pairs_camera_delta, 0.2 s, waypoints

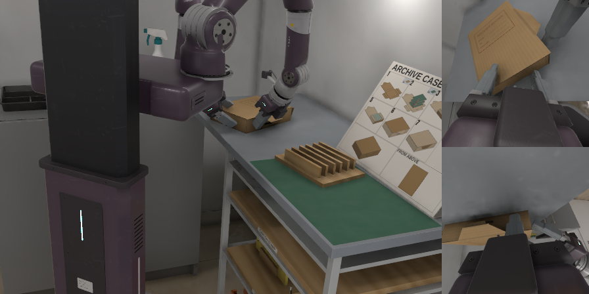R 116 -74 1572, -43 59 68, -73 22 -65, 0. L 28 -107 1608, 62 41 67, 12 79 -60, 73. Base. Camera 552, 5 -92 -38

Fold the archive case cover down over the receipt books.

R: position x=+35 y=-12 z=-9 rotation rx=+0.1 ry=+0.0 rz=+0.1 grip=+1 | L: position x=+0 y=+1 z=+0 rotation rx=-0.6 ry=+0.1 rz=+0.2 grip=-1 | base forward=+0 left=+0 turn_left=+0.0
